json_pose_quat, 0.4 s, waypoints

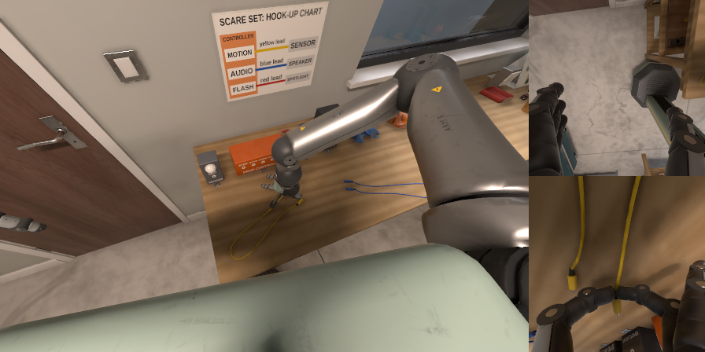R 457 -158 37, 25 -13 -96, 65 76 6, 0, tips 0 -11 129, 23 94 136, 0 6 131, -23 96 135. L 306 469 337, 0 0 -100, 0 -100 0, 126, tips 0 76 145, 23 -74 147, 0 -74 147, -23 -74 147. Base. Head -10 55. Camera 124 -11 661, 56 -10 -82, -17 -99 0
{"right": {"position": [0.457, -0.158, 0.037], "rotation": [0.141, 0.349, 0.926, -0.018], "gripper": 0.000, "thumb": [0.000, -0.011, 0.129], "index": [0.023, 0.094, 0.136], "middle": [0.000, 0.006, 0.131], "ring": [-0.023, 0.096, 0.135]}, "left": {"position": [0.306, 0.469, 0.337], "rotation": [0.001, 1.000, 0.000, -0.001], "gripper": 0.126, "thumb": [0.000, 0.076, 0.145], "index": [0.023, -0.074, 0.147], "middle": [0.000, -0.074, 0.147], "ring": [-0.023, -0.074, 0.147]}, "base": [0.000, 0.000, 0.000], "head": [-0.172, 0.961]}

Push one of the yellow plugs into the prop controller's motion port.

{"right": {"position": [0.471, -0.135, 0.062], "rotation": [0.143, 0.209, 0.968, 0.002], "thumb": [0.000, -0.003, 0.124], "index": [0.023, 0.097, 0.134], "middle": [0.000, -0.007, 0.122], "ring": [-0.023, 0.097, 0.134]}, "left": {"position": [0.307, 0.469, 0.336]}}
